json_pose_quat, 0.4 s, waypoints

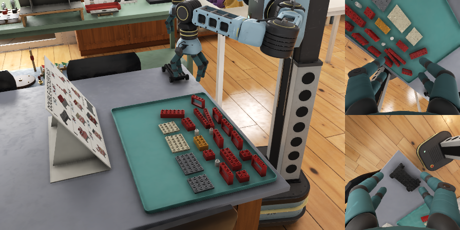R 407 -253 960, 0 0 -100, -83 55 0, 74, tips 19 -46 132, 19 44 132, -19 44 132, -19 -44 132. L 429 289 983, 0 0 -100, 84 -54 1, 68, tips 19 41 131, 19 -43 131, -19 -43 131, -19 43 131. Base. Camera 574 1417 1510, -6 -85 -52, -100 9 -3
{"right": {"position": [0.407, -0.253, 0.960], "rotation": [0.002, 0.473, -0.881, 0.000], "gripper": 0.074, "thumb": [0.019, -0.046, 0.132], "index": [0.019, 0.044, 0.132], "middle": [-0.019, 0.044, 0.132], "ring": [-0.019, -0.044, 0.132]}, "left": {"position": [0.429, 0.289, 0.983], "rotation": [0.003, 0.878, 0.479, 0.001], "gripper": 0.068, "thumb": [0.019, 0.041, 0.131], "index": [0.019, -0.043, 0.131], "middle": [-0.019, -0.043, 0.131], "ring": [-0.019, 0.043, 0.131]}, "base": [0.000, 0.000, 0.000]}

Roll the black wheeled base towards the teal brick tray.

{"right": {"position": [0.424, -0.209, 0.926], "rotation": [0.002, 0.627, -0.779, 0.000], "gripper": 0.081, "thumb": [0.019, -0.049, 0.131], "index": [0.019, 0.048, 0.132], "middle": [-0.019, 0.048, 0.132], "ring": [-0.019, -0.048, 0.132]}, "left": {"position": [0.383, 0.393, 0.946], "rotation": [-0.001, 0.775, 0.632, 0.001], "gripper": 0.043, "thumb": [0.019, 0.028, 0.131], "index": [0.019, -0.031, 0.131], "middle": [-0.019, -0.031, 0.131], "ring": [-0.019, 0.031, 0.131]}}
